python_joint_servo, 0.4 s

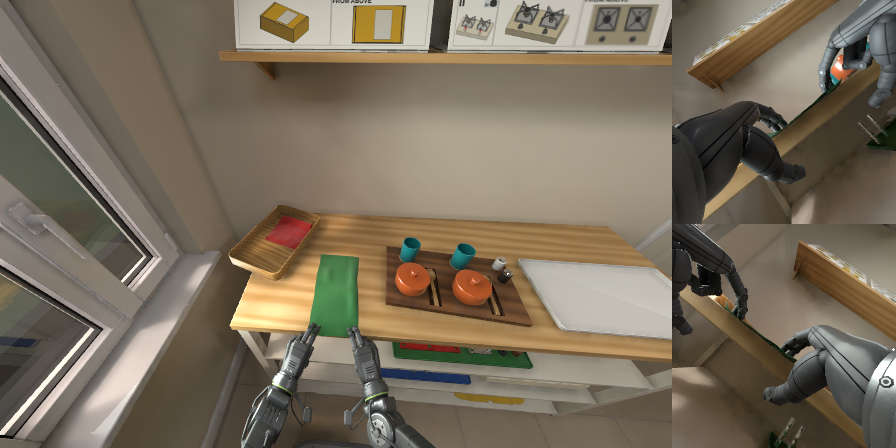R joints -9 19 -50 85 -122 -41 134, 391 -28 841, 78 25 -57, 55 18 82, 54, tips 13 9 105, 20 75 106, 5 75 105, -8 34 55, -18 33 50. L joints -26 -1 -7 88 -24 31 17, 391 90 838, 78 -25 -57, -55 18 -82, 59, tips 13 -7 104, 20 -78 105, 6 -79 105, -8 -34 55, -18 -32 50. Torso joints 851. Base. Head 4 42. Camera 134 6 1528, 74 5 -67, 7 -100 0
right.servo_j([-0.163, 0.337, -0.864, 1.489, -2.121, -0.714, 2.337])
right.gripper.move(0.054)
right.move_thumb(0.013, 0.009, 0.105)
right.move_index(0.020, 0.075, 0.106)
right.move_middle(0.005, 0.075, 0.105)
right.move_ring(-0.008, 0.034, 0.055)
right.move_little(-0.018, 0.033, 0.050)
left.servo_j([-0.449, -0.020, -0.124, 1.528, -0.423, 0.547, 0.301])
left.gripper.move(0.059)
left.move_thumb(0.013, -0.007, 0.104)
left.move_index(0.020, -0.078, 0.105)
left.move_middle(0.006, -0.079, 0.105)
left.move_ring(-0.008, -0.034, 0.055)
left.move_little(-0.018, -0.032, 0.050)
torso.move(0.851)
base.move(0.000, 0.000, 0.000)
head.move(0.070, 0.732)

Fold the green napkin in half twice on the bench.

right.servo_j([-0.188, 0.345, -0.865, 1.520, -2.119, -0.718, 2.317])
right.gripper.move(0.051)
right.move_thumb(0.013, 0.010, 0.105)
right.move_index(0.020, 0.072, 0.106)
right.move_middle(0.005, 0.071, 0.105)
right.move_ring(-0.008, 0.034, 0.056)
right.move_little(-0.017, 0.033, 0.050)
left.servo_j([-0.485, -0.019, -0.128, 1.566, -0.425, 0.543, 0.300])
left.gripper.move(0.049)
left.move_thumb(0.013, -0.009, 0.104)
left.move_index(0.020, -0.071, 0.105)
left.move_middle(0.005, -0.071, 0.105)
